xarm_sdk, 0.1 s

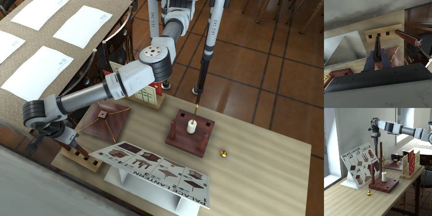R 824 -303 218, 0 0 -100, -19 -98 0, 17. Base. Camera 995 98 929, -47 -12 -88, -21 98 -3
arm.set_servo_cartesian([824.2, -302.6, 218.1, 179.9, -0.3, -11.2])
arm.set_gripper_position(135)
base.move(0.0, 0.0, 0.0)

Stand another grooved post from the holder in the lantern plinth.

arm.set_servo_cartesian([792.5, -266.7, 238.4, 180.0, 0.0, -2.7])
arm.set_gripper_position(4)
